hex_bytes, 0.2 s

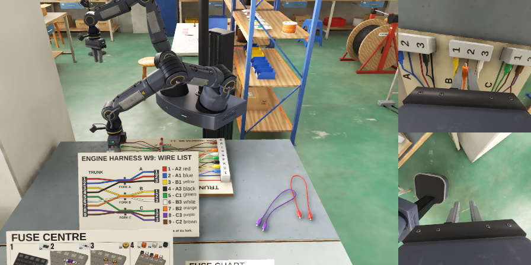R -571 547 1679, 0 100 -1, -88 0 48, 23. L -367 804 1118, 0 100 0, -5 0 100, 11. Base. Camera 878, 0 52 85, 100 0 0

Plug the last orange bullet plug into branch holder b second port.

800800800800800800C957D48518AE80B802861FF1800800800
